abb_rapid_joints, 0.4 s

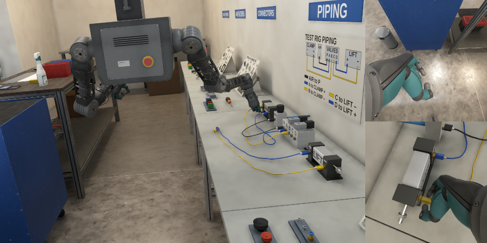R joints 32 18 30 51 -20 -76 160, 536 -652 837, 57 -39 -72, -80 -6 -60, 13, tips 18 27 106, 18 67 108, 7 43 73, -10 41 65. L joints 16 15 -25 115 -1 -115 145, 507 195 990, 53 -27 -80, 28 -84 47, 13, tips 17 -27 106, 17 -67 108, 6 -44 74, -10 -41 66. Torso joints 460. Base. Camera -1489 -251 1447, 95 5 -31, 2 -100 -9
T_ROB_R: MoveAbsJ [31.6,17.6,30.1,50.7,-20.3,-76.5,160.0], vmax, fine, tool0;
T_ROB_R: g_MoveTo 12.8;
T_ROB_R: Set_thumb [17.5,27.3,106.2];
T_ROB_R: Set_index [17.6,66.8,107.9];
T_ROB_R: Set_middle [6.7,43.4,73.1];
T_ROB_R: Set_ring [-9.7,40.5,65.5];
T_ROB_L: MoveAbsJ [15.5,15.5,-25.4,114.6,-1.1,-115.0,144.7], vmax, fine, tool0;
T_ROB_L: g_MoveTo 13.1;
T_ROB_L: Set_thumb [17.5,-27.2,106.1];
T_ROB_L: Set_index [17.3,-66.9,107.6];
T_ROB_L: Set_middle [5.9,-43.6,74.1];
T_ROB_L: Set_ring [-9.9,-40.8,65.8];
Set_torso [460.5];
Set_base [0.0,0.0,0.0];

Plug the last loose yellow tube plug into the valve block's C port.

T_ROB_R: MoveAbsJ [26.8,16.1,29.4,60.4,-18.2,-81.4,159.1], vmax, fine, tool0;
T_ROB_R: g_MoveTo 12.9;
T_ROB_R: Set_thumb [17.7,27.5,106.2];
T_ROB_R: Set_index [17.6,66.7,108.0];
T_ROB_R: Set_middle [5.6,43.4,74.8];
T_ROB_R: Set_ring [-9.8,40.5,65.8];
T_ROB_L: MoveAbsJ [15.4,15.5,-25.4,114.6,-1.1,-115.0,144.7], vmax, fine, tool0;
T_ROB_L: g_MoveTo 13.4;
T_ROB_L: Set_thumb [17.5,-26.8,105.7];
T_ROB_L: Set_index [17.9,-66.6,107.5];
T_ROB_L: Set_middle [5.8,-43.6,74.1];
T_ROB_L: Set_ring [-9.9,-40.8,65.9];
Set_base [-0.1,0.0,0.0];
